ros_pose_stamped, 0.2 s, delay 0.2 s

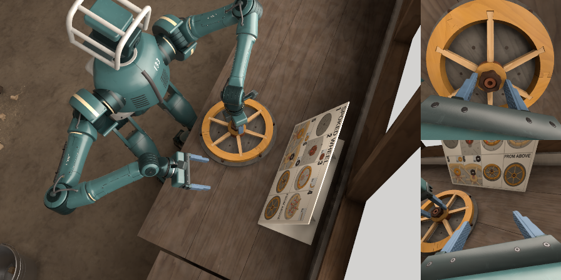R 488 -109 935, 55 55 -62, 71 -71 0, 91. L 421 133 862, 0 0 -100, 90 -43 0, 56. Base. Camera 889 -318 2081, -37 25 -90, 74 66 -12
right_pose: {position: {x: 0.4880, y: -0.1089, z: 0.9348}, orientation: {x: -0.832, y: -0.345, z: -0.402, w: 0.167}}
right_gripper: {position: 0.0912}
left_pose: {position: {x: 0.4213, y: 0.1327, z: 0.8617}, orientation: {x: -0.845, y: -0.535, z: 0.000, w: 0.001}}
left_gripper: {position: 0.0562}
base: {forward: 0.0000, left: 0.0000, turn_left: 0.000}

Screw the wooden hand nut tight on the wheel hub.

right_pose: {position: {x: 0.4880, y: -0.1089, z: 0.9346}, orientation: {x: -0.832, y: -0.345, z: -0.402, w: 0.167}}
left_pose: {position: {x: 0.4213, y: 0.1327, z: 0.8617}, orientation: {x: -0.846, y: -0.533, z: 0.000, w: 0.001}}
left_gripper: {position: 0.0137}
